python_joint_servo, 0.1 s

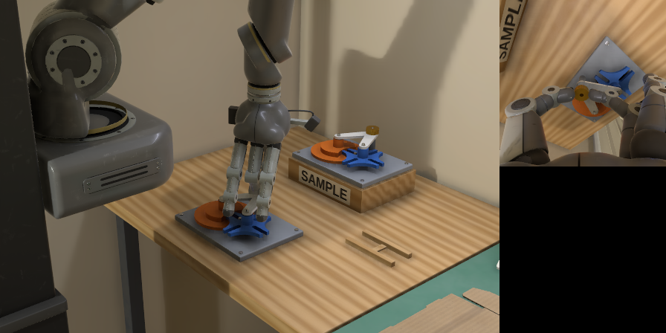R joints 27 42 40 131 -70 31 -159, 444 74 73, 1 3 -100, -82 -57 -3, 22, tips 0 -25 158, 30 110 168, 0 20 160, -30 112 167. Torso joints 831. Base. Camera -360 -906 674, 57 72 -41, 78 -62 -1
arm.servo_j([0.479, 0.730, 0.702, 2.294, -1.218, 0.546, -2.779])
arm.gripper.move(0.022)
arm.move_thumb(0.000, -0.025, 0.158)
arm.move_index(0.030, 0.110, 0.168)
arm.move_middle(0.000, 0.020, 0.160)
arm.move_ring(-0.030, 0.112, 0.167)
torso.move(0.831)
base.move(0.000, 0.000, 0.000)

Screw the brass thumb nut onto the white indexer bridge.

arm.servo_j([0.476, 0.732, 0.699, 2.294, -1.221, 0.544, -2.776])
arm.gripper.move(0.007)
arm.move_thumb(0.000, -0.023, 0.157)
arm.move_index(0.030, 0.110, 0.169)
arm.move_middle(0.000, 0.015, 0.158)
